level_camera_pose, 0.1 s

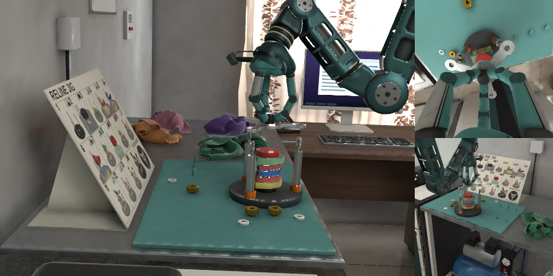R 145 204 1115, 0 100 0, 75 0 66, 17, tips 0 -17 152, 14 8 151, -15 8 151. Base. Camera 400, 1 23 97, 100 -3 0
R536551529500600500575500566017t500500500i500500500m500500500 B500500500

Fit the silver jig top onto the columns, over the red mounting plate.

R536555528500600500575500566002t500524486i474484482m529482478
